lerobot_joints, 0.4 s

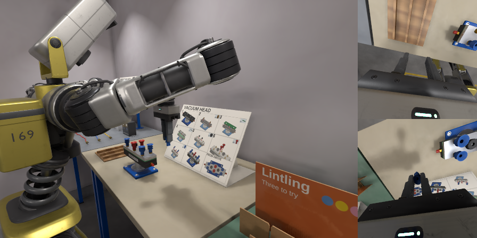R joints 117 46 -106 126 -73 83 -91, 335 -150 198, 0 -1 -100, 21 98 -1, 17. L joints 118 85 -106 131 100 -97 38, 305 323 190, 0 0 -100, -15 -99 0, 44. Torso joints 408. Base. Camera -137 -681 405, 70 69 -20, 70 -71 -5
{"right_j1.pos": 116.7, "right_j2.pos": 45.8, "right_j3.pos": -105.6, "right_j4.pos": 126.0, "right_j5.pos": -72.7, "right_j6.pos": 83.1, "right_j7.pos": -91.2, "right_grip.pos": 15, "left_j1.pos": 118.5, "left_j2.pos": 84.6, "left_j3.pos": -106.5, "left_j4.pos": 131.0, "left_j5.pos": 99.7, "left_j6.pos": -97.1, "left_j7.pos": 37.7, "left_grip.pos": 40, "t1.pos": 408.5, "forward.pos": 0.0, "left.pos": 0.0, "turn_left.pos": 0.0}

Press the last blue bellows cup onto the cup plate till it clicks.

{"right_j1.pos": 113.7, "right_j2.pos": 23.2, "right_j3.pos": -102.5, "right_j4.pos": 112.9, "right_j5.pos": -70.7, "right_j6.pos": 79.5, "right_j7.pos": -83.5, "right_grip.pos": 0, "left_j1.pos": 118.5, "left_j2.pos": 84.6, "left_j3.pos": -106.4, "left_j4.pos": 130.9, "left_j5.pos": 99.8, "left_j6.pos": -97.2, "left_j7.pos": 37.7, "left_grip.pos": 40, "t1.pos": 407.8, "forward.pos": -0.1, "left.pos": 0.0, "turn_left.pos": 0.0}
